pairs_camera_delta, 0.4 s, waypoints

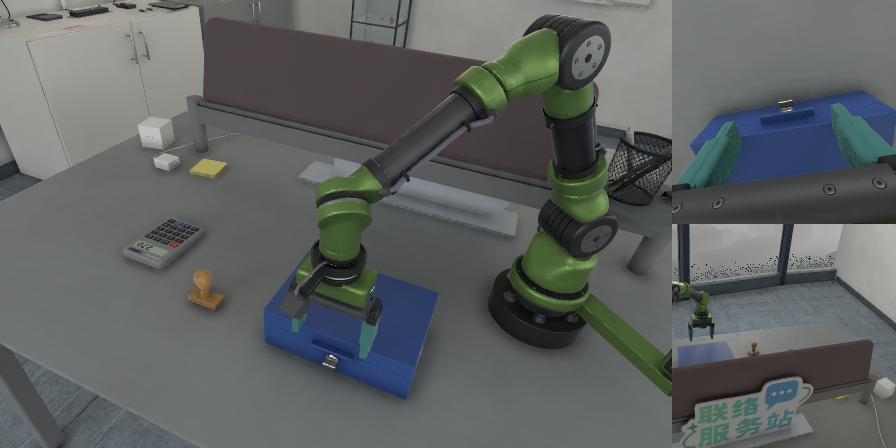R -6 156 608, -6 81 59, -92 -28 28, 94. Camera 1348, 6 -81 -59

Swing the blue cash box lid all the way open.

position x=-3 y=+38 z=+28 rotation rx=+0.1 ry=+0.0 rz=-0.2
